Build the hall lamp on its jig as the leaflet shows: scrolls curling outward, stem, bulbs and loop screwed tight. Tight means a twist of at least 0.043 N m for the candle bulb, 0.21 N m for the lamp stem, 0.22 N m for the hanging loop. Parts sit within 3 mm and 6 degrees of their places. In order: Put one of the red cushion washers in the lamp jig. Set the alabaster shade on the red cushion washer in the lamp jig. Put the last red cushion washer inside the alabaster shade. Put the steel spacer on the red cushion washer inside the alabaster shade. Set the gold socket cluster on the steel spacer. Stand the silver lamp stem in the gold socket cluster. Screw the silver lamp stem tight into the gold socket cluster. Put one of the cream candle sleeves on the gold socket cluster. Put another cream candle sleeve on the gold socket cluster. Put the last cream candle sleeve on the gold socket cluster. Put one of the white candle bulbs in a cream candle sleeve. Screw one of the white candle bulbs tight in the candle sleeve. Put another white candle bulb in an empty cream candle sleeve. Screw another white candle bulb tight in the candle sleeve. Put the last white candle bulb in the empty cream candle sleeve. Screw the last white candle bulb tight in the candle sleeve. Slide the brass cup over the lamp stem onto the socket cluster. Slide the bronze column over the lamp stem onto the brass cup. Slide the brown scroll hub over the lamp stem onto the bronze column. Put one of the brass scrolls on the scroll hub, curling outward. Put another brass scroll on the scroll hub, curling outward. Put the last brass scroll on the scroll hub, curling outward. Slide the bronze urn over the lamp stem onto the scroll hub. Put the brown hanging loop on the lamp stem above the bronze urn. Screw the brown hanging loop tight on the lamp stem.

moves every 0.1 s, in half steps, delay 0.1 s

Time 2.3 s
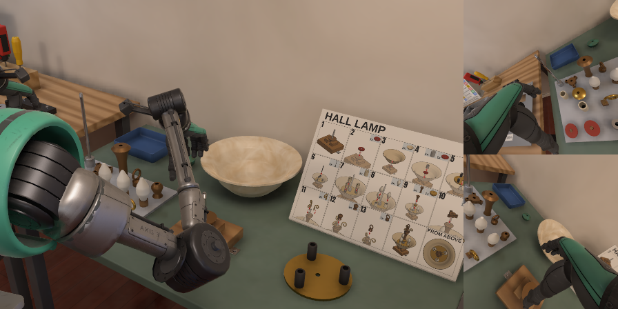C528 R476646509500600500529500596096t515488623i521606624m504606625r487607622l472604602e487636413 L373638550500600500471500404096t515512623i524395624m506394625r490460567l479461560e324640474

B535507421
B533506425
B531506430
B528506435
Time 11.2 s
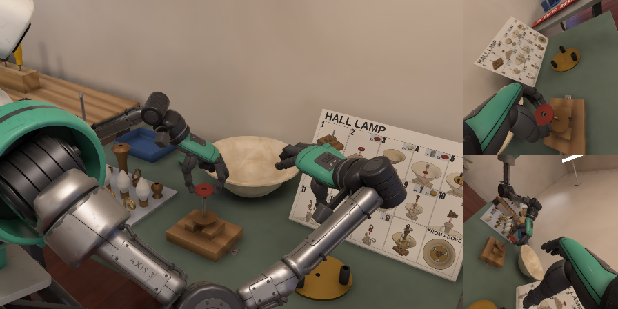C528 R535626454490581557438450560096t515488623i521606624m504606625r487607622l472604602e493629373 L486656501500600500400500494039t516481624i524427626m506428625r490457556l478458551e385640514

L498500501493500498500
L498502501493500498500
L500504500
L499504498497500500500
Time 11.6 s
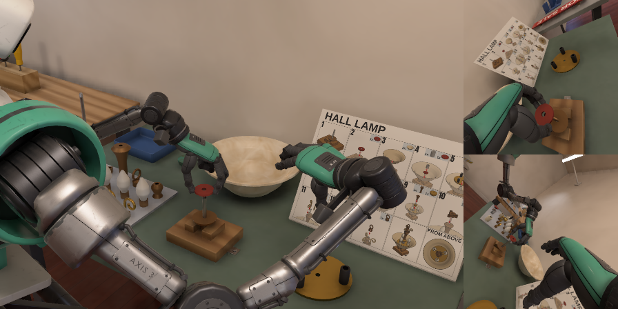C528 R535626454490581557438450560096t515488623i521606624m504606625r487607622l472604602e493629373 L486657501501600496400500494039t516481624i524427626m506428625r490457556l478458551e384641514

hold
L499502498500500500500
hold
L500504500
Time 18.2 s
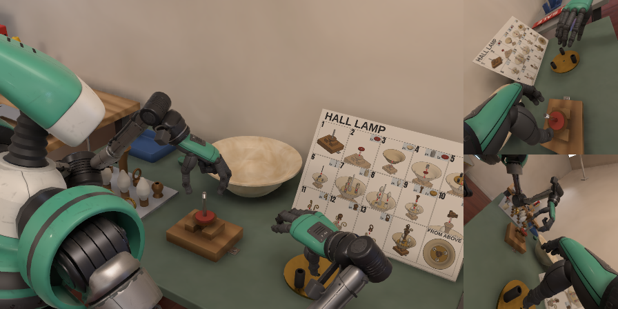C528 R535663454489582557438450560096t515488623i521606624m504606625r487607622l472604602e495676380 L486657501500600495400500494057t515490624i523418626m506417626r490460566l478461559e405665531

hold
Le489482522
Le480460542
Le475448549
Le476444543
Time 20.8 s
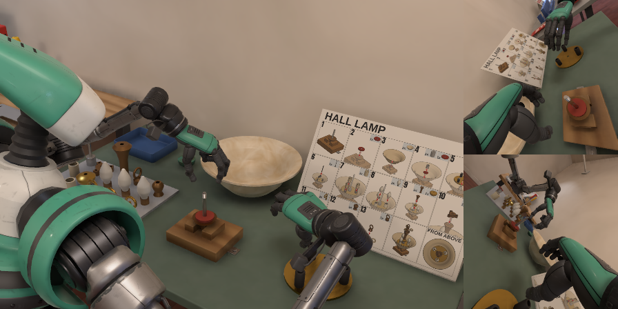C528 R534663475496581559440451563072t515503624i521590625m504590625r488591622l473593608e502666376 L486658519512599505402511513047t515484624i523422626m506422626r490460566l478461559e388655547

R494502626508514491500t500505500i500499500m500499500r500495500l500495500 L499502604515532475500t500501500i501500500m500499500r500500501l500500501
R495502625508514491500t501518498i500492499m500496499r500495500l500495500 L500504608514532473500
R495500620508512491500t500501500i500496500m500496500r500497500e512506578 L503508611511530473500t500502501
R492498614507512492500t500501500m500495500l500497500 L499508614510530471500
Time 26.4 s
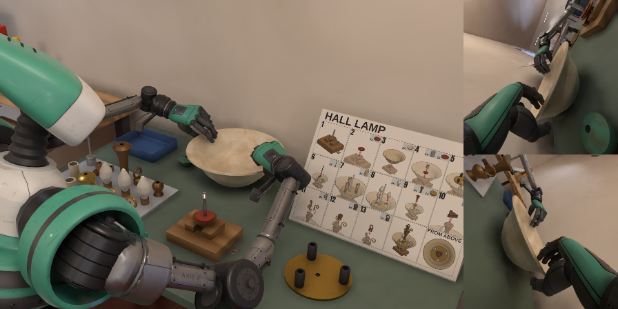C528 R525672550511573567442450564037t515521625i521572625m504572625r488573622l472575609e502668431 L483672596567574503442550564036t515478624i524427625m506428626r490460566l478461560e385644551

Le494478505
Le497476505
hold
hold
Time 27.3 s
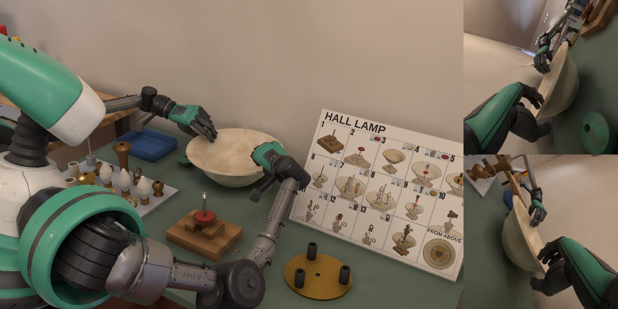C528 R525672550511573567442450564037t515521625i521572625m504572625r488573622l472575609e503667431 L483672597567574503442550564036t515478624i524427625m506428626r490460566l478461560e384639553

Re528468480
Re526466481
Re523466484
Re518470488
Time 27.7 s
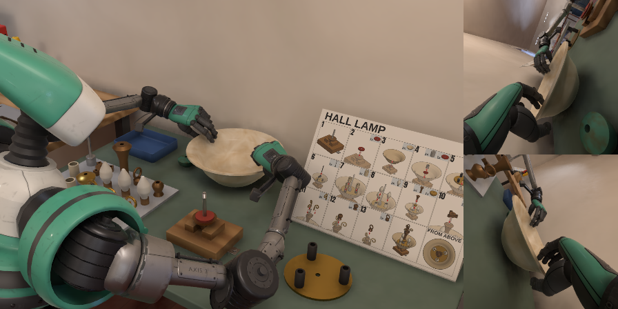C528 R525672550511574567442450564037t515521625i521572625m504572625r488573622l472575609e508661427 L483672596567574503442550564036t515478624i524427625m506428626r490460566l478461560e384639553

hold
hold
hold
Rt500506499i500496500m500496500r500495500l500496500 Lt500496500i500504500m500505500
Rm500495500 Li500505500
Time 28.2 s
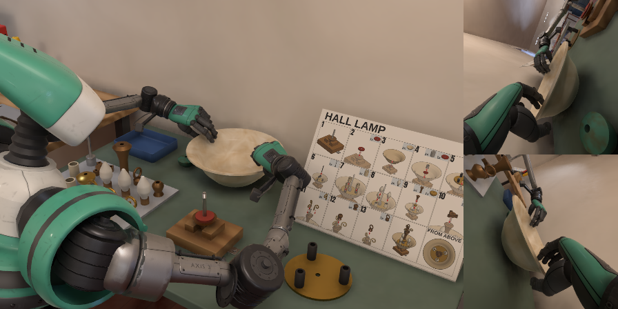C528 R525672550511574567442450564037t515521625i521572625m504572625r488573622l472575609e511657425 L483672596567574503442550564036t515478624i524427625m506428626r490460566l478461560e384639553

R499498498t500506500i500496500r500495500l500495500 L498498501i500505500m500506500
Ri500496500m500495500r500495500l500495500 Lt500497500i500505500m500506500
Rt500503500i500496500m500495500r500495500l500495500 Lt500497500i500505500m500506500
Rt500504500i500496500m500495500r500495500l500495500 Lt500497500i500505500m500506500
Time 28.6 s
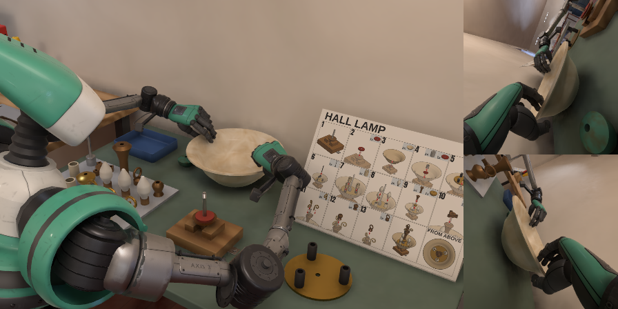C528 R525671550511573567442450564025t515527624i521568625m504567625r488567622l472570609e511657425 L483672597567574503442550564025t515474624i524433625m506434626r490460566l478461560e384639552

Rt500505500i500496500m500495500r500495500l500494500 Lt500497500i500505500m500506500
Ri500496500m500495500r500495500l500494500 Lt500496500i500505500m500506500
Rt500504500i500496500m500495500r500495500l500494500 Li500505500m500501499
Rt500505500i500495500m500495500r500495500l501494500 Lt500496500i500506500m500500499
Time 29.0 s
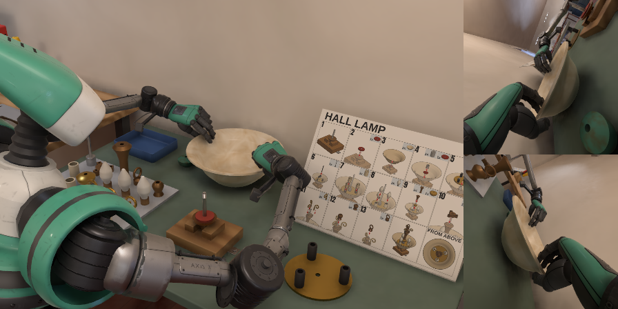C528 R525671550511574567442450564015t515532624i521563625m504560625r488560622l472562609e511657425 L483672597568574503442550565015t515470624i524439626m506441626r490460566l478461560e384639552

Rt500505500i500495500m500495500r500495500l501494500 Lt500496500i500501500
Rt500505500i500495500m500497500r500494500l500494500 Lt500496500
Rt500502499i500499499m500499499r500496500l500497500 Lt499496500
Rt501512496i500495498m500497498 Lt499496500
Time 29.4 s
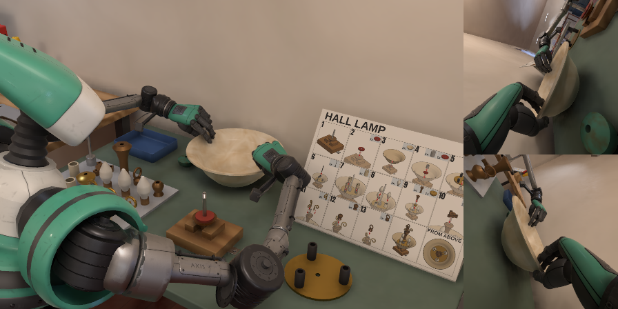C528 R525671550511573567442450564007t515536625i521558626m504556626r488554622l473555610e511657425 L483672597568574503442550564010t516466624i524440626m506440625r490460566l478461560e384639552

Rt502521491i499490496m500494497 Lt500496500
Rt503524490i499487495m500492497 Lt500496500
Rt502521491i499486494m501492496r500497498 Lt500498499i500504499m500502499
Rt502519492m501491496 Lt501489496i499509497m500506497r500500498l500500498
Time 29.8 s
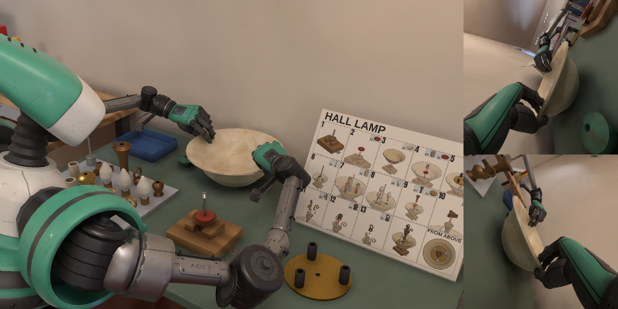C528 R525671550511573567442450564002t515541623i521558625m504556625r488552622l472554610e511657425 L483672597567574503442550564007t515462625i524440626m506440625r490460566l478461560e384639552

Rr501496498 Lt503480491i498513495m499511495r500500497
Lt503477490i497514495m499512495l501500497
Li497514495r500500497
R500498500 Lt502481492r500500497l501499498
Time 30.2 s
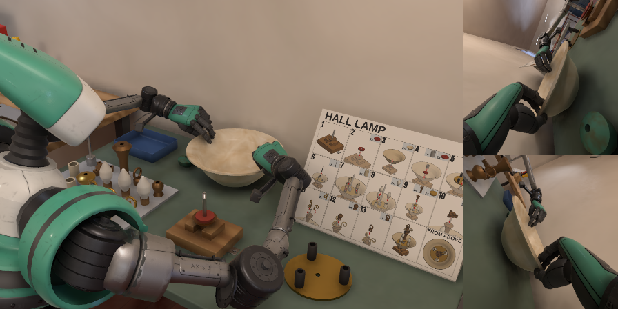C528 R525672550510573568442449563002t516540623i521558625m504556625r488551621l473554610e511657425 L483672597568573503443550564002t515459623i524442626m506442624r490460564l478461557e384639552

Ll501499498
Lr500500497l500500498
R499494498 L497492500l500500498e493506501
R499480498 L497478500e488504502
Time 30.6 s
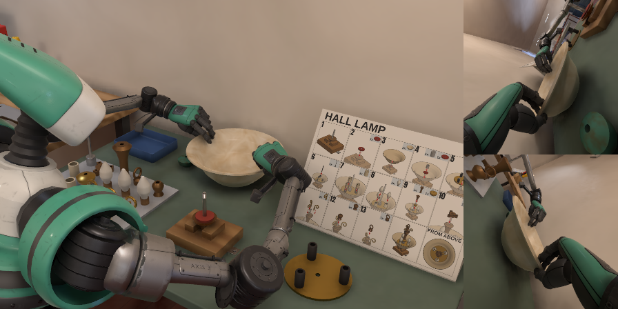C528 R525672550510573568442449563002t516540623i521558625m504556625r488551621l472554610e510657425 L483672597568573503443551564002t515459623i524442626m506443625r490460561l479460555e384639552

R499462496499502498500 L499460498m500510495r500499497l500499498e484498500
R497438490 L497436490503498500500e474492506
R495422475500502497500 L491420476504498499500e455490508
R489418452499502496500 L483414454504498499500t501480491r500499499l500499499e432488511
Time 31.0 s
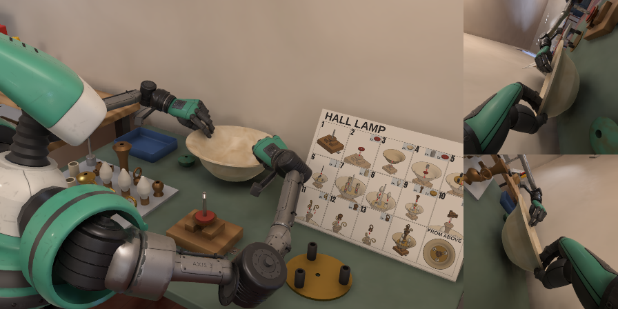C528 R525665550510573568442449564001t516540623i521557625m504555625r488548620l473554610e512654424 L483665596568573503443551564001t516459623i524442626m506444624r490459558l479459552e381640553

R485424430501502494500t501518492r500501500 L477420434506498498500e414486511
R479436411503502495500 L473434419506498498500e409488505
R476448401503502495500e512478397 L470448409505500496500i497514494r499499499l500500499e413488498
R475456396503502495500e506476393 L468458403506500495500e417488493
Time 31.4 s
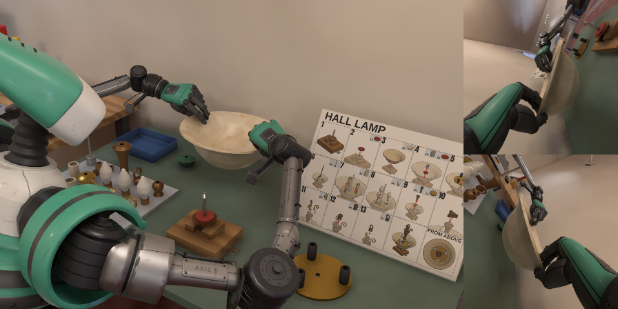C528 R522650537513571569441450563001t516541623i521558625m504555625r488549620l473554610e516649411 L480649583569572506443550565001t516459623i524442626m507443624r490458557l478458551e365637555

R474462395502500493500e497474392 L466462401506498495500e423486491
R473464393502500493500e489470391 L469466399505498496500e433484487
R474460395503502495500t500517494e479460388 L471464397506500495500e440480487
R476462394503502495500e471450387 L471464395506500495500t500482492r500499500e447478486
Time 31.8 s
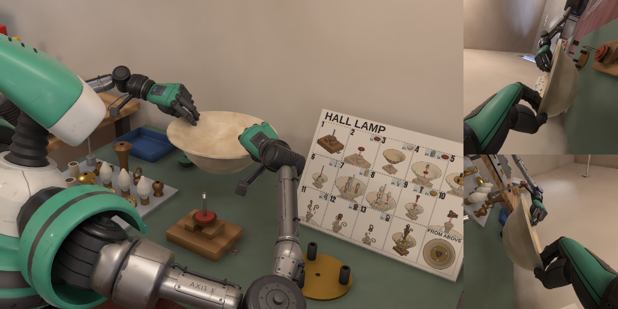C528 R516642515516568571438450561001t516541622i521558625m504555625r488549620l473554610e516644388 L474641562572569508445550567001t516458623i525442626m507443624r490458556l478458551e349635553

R477464392503500495500e458436388 L471468395505500496500e453478487
R477466395502500493500e442414387 L472470396505500496500e460480486
R477476405501500494500e430398397 L474478405505500496500e466482486
R479496420499500496500e429410419 L477494418503500497500e473486489
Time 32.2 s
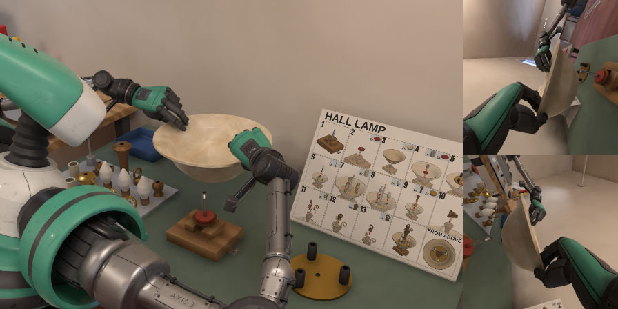C528 R511634493518565574437450559001t516541623i521558625m504555625r488549620l473554610e507630364 L468635540575566510447549569001t516459623i525442625m507444624r490457556l478458551e339631550

R487512436500502497500e437446441 L482510437e481492492
R492514452 L490514456t500480492m499507497
R495512468500500500500 L494512474
L496502488503500500500
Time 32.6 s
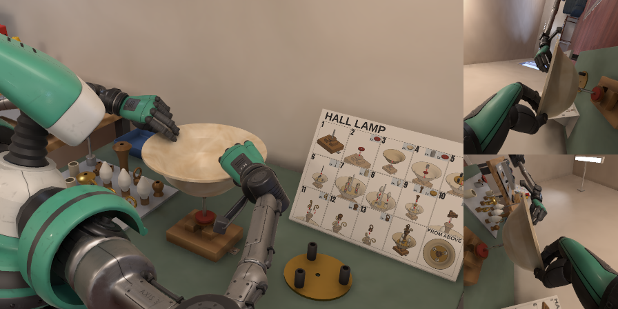C528 R507635480519564574436451559001t516541623i521558625m504555625r488549620l473554610e494617350 L465636526576564511448550569001t516460623i524443625m506445624r490457556l478458551e335629548

hold
R500498497
hold
R500498497499502498500
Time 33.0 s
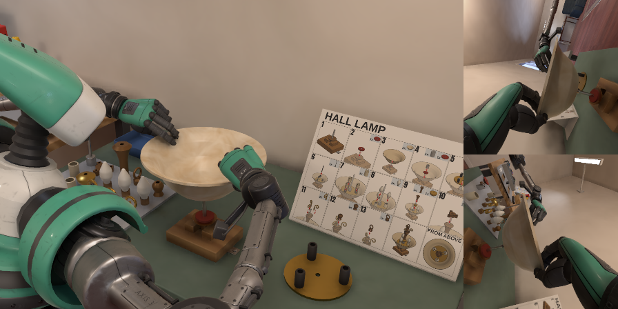C528 R507636478519564575436450558001t516541623i521558625m504554625r488549620l473554610e492617349 L465636524576564511448549570001t516459623i524442625m506445624r490457556l478458551e334629548

hold
R500498497 L500498500
R503498497e502510499 L503500500
R503502497e502510499 L503502500
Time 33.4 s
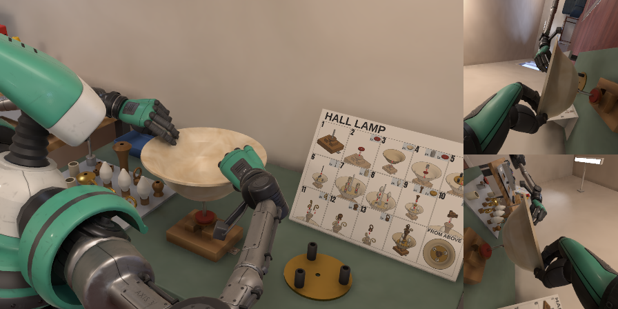C528 R507636478519564575436451559001t516541623i521558625m504554625r488549620l473554610e492617349 L465636524576564511448549570001t516459623i524442625m506444624r490457556l478458551e335629548

R502506499 L500506500
R499510498 L497508500
R499508498 L498508501501498502500
R499504498 L498504501
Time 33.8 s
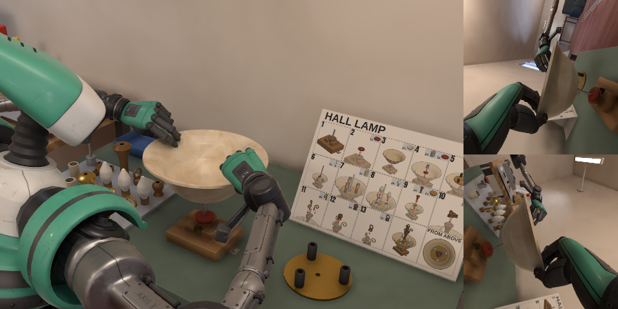C528 R508638478519564575436451559000t516541623i521558625m504554625r488549620l473554610e493619349 L466638524576564511448549570001t516459623i524443625m506445624r490457556l478458551e335629548

L497500500
Rt499517493i500486495m500493496 Lt499480491
hold
hold
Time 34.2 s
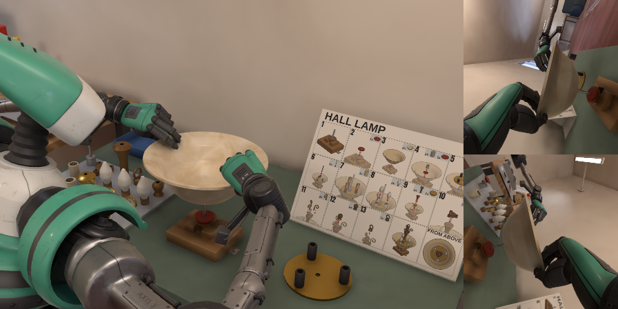C528 R508639478519564575436451559000t516541623i521558625m504554625r488549620l473554610e493619349 L466639525576564511448549570001t516459623i524443625m506445624r490457556l478458551e335629548

hold
hold
R497496497
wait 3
R499508496 L497508500
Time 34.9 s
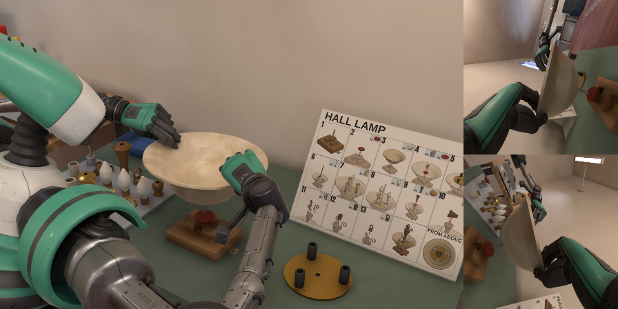C528 R508639478519564575436451559000t516540623i522558625m504553624r488549620l473554610e493619349 L466639525576564511448549569001t516459623i524443625m506445624r490457556l478458551e335629548

R497520497 L496520498
R499532498e502516499 L499530498t498480491
R499536498e502518499 L497536500
R499538498e502518499 L498538501
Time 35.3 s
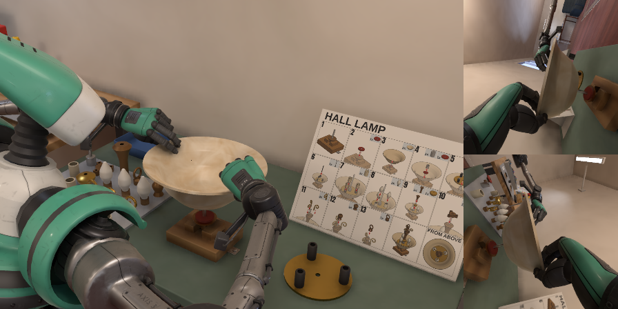C528 R507643478519564575436450559000t516540623i522558625m504553624r488549620l473554610e493620349 L466643525576564511448549569001t516459623i524443625m506445624r490457556l478458551e335630548

R496540498e503514503 L496536501
R497530497e500510500 L497528503
R498522494 L497524500
R499512496 L497512500
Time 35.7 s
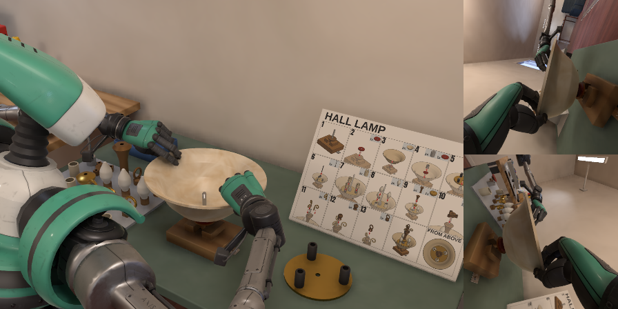C528 R507651478519563575436450559000t516540623i522558625m504553624r488549620l473554610e493624349 L466651525576564511448549569001t515459623i524443625m506445624r490457556l478458551e334633548

Rt497517493i498485494m501495498
L496496501
hold
R499498498t498513495i499489496m500496498 L498500501500500500500t498485494i498510496m500505497
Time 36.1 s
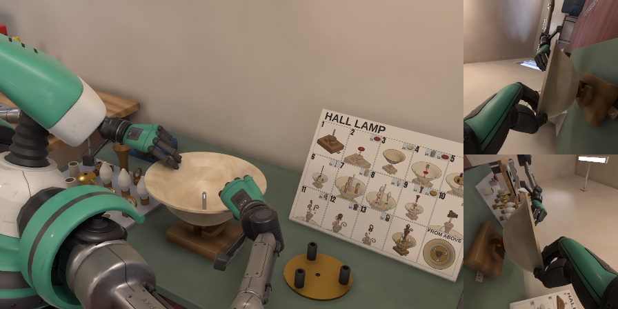C528 R507653478519564575436451559000t516540623i521558625m505553624r488549620l473554610e493624349 L466653525576564511448549570001t515459623i524443625m506445624r490457556l478458551e334633548

R499500498t499504498i500496498m500499499 Lt499495498i499504499m500502499
R499500498500500500500t500499500i500501500m500501500 Lt500501500i500499500m500499500
Rt500499500i500501500r500502500l500502500 Lt500501500m500499500
Rt500499500i500502500m500502500r500503500l500503500e500508500 Lt500501500i500498500m500498500
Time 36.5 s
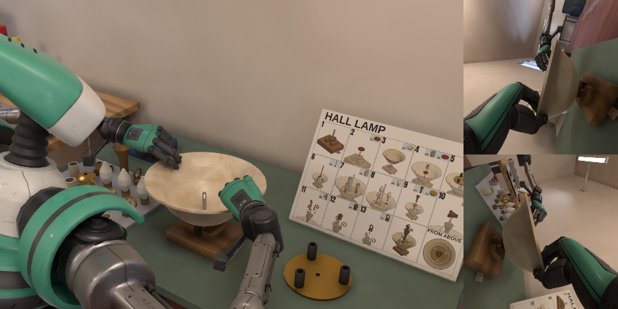C528 R507653478519563575436450558003t517539623i522559625m505554624r488549620l473554610e493624349 L466653525576564511448550569004t516461623i524441625m506444625r490457556l478458551e334634548

Rt499498500i500502500m500503500r500504500l500504500 Lt499502500i500498500m500498500
R499498498t499494500i500506500m500508500r500508501l500507500 Lt499506500i500494500m500494500r500501501l500501501
R498494491t499486500i500511500m500513500r500511501l499514500 L493494498t499515500i500489500m500488500r500500503
R495488484t499482500i500515500m500516500r500516501l500514500 L485486497t499520500i500485500m500484501r500501504l501502505
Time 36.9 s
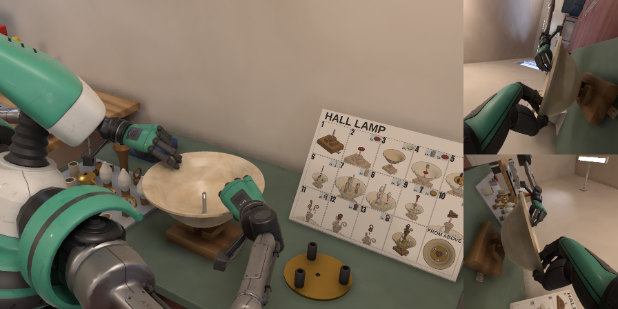C528 R507653478519564575436451559012t516534624i522563625m505560624r488556620l472560610e493625349 L465653525576564511448549570012t515465624i524437625m506439624r490457557l478459551e334634547

R493480475t499482501i500515500m500517501r500518501l500517500e476504483 L478478495t500518501i499486500m500484501r500501503l501501504
R493476472i499509500l501513500e472510479 L473476496r500502506l501502504
R495478478r499511500e476510480 L476480496l501501505
R495486484e483508488 L482486497m500498500r500501505
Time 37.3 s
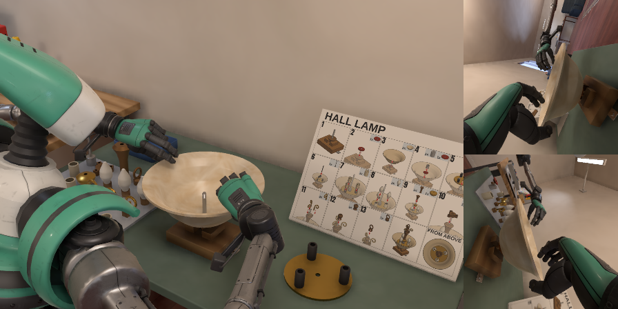C528 R506649473520563575436451559049t515515625i521579625m504578625r488575622l472580610e488626345 L461649524576564512448549569048t515485625i524422625m506422625r490459562l479461556e330631545

R498494491 L490494498r500500502
Lr500500501
hold
hold
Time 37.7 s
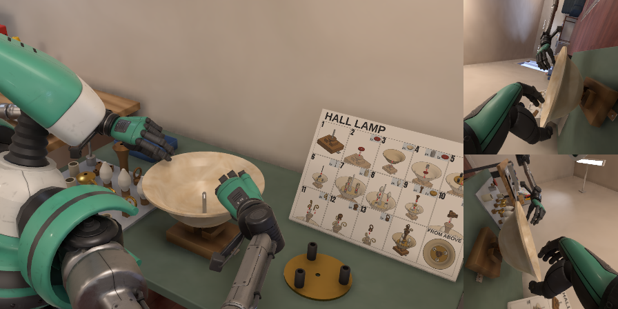C528 R506648471519564575436451559050t515514625i521579625m504579625r487580621l473581610e486627344 L459648524576564511448549569050t515486625i523421625m506421625r490459566l479461559e328630544

R497498500
R498490501e503490500 L499490498e497496497
R498474501e502476499 L497476497502500499500e498488494
R497458500502500499500e503458497 L496460495e497476493
R496452498e502450496 L497452497e499472493
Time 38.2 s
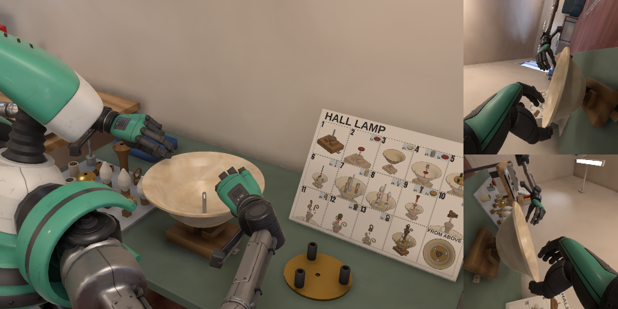C528 R506645471519563575436451559050t515514625i521579625m504579625r487580621l473581610e487624344 L459645524576564512448549570050t515486625i523421625m506421625r490459566l479461559e327629543

R499442498e502446496 L497442500502500499500e501470492
R500450497e503452497 L499450498e501476492
R500454500e503452497 L500456500e502474490
R500456500e503446497 L500456500e502470490
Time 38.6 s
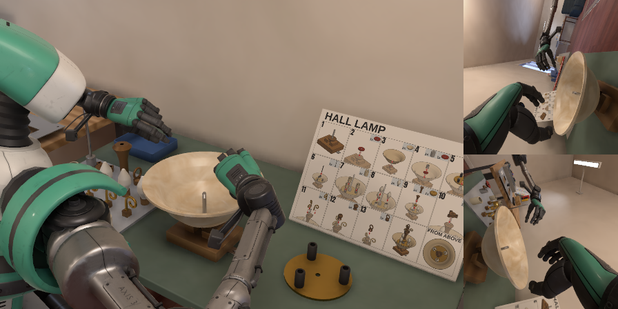C528 R505634471519563575436451558050t515514625i521579625m504579625r487580621l473581610e487614343 L458634523577563512448549570050t515486625i523421625m506421625r490459566l479461559e327623542

R499460498e502448499 L500458500e502472490
R500460500e502450499 L500462500e502476490
R501462502e503452500 L501462502e502478490
R501462502e503454500 L501460502e504480489
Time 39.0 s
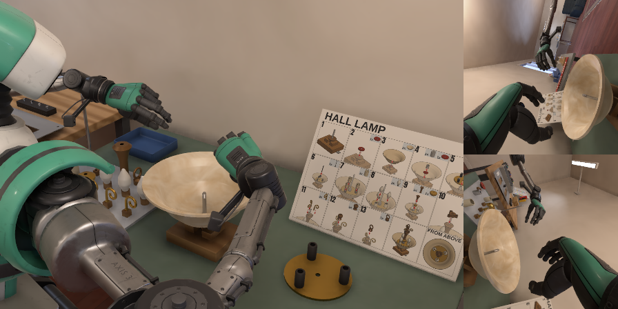C528 R505625471519563575436450558050t515514625i521579625m504579625r487580621l473581610e488603343 L458625523577563512449549570050t515486625i523421625m506421625r490459566l479461559e328618540

R500460500e502452499 L500460500498500501500e506480488
R500458500e503448500 L500460500e507482487
R500462500e503448500 L500462500e509488485
R501468502e503452503 L501470502e507494484
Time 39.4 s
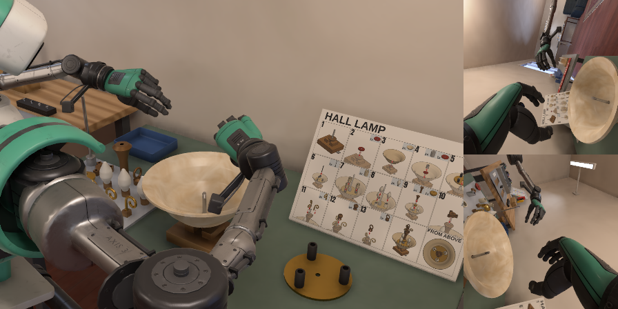C528 R505616471519563575436450558050t515514625i521579625m504579625r487580621l473581610e488592343 L459616523576564511448549570050t515486625i523421625m506421625r490459566l479461559e329613537

R501480502e503460503 L501482502e509502482
R501494502498500501500e503478503 L501494502498500501500e509514485
Le505514493
hold
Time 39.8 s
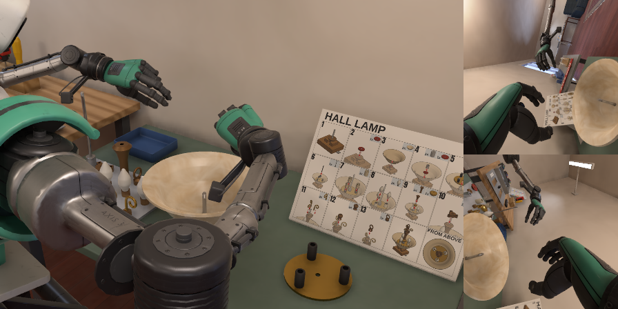C528 R505612471519563575436450559050t515514625i521579625m504579625r487580621l473581610e489584343 L459612523576564511448549570050t515486625i523421625m506421625r490459566l479461559e331614533

hold
hold
R511502491498498501500 L484506503t500502500i500497500m500497500
R527508483495496504500 L465520508t500505500i500495500m500495500
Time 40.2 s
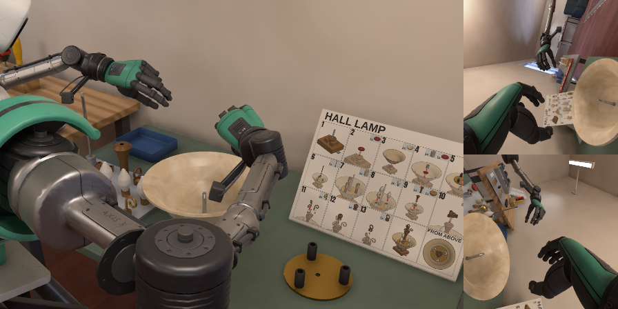C528 R506612472519564575436450559050t515514625i521579625m504579625r487580621l473581610e489584344 L459612524576564511448549570050t515486625i523421625m506421625r490459566l479461559e331615533

R547518472489494509500 L442538514
R559524465484490515500 L425552519
R562526462483488517500 L425554522501500502500e424462464
R559526465483488517500 L432550521
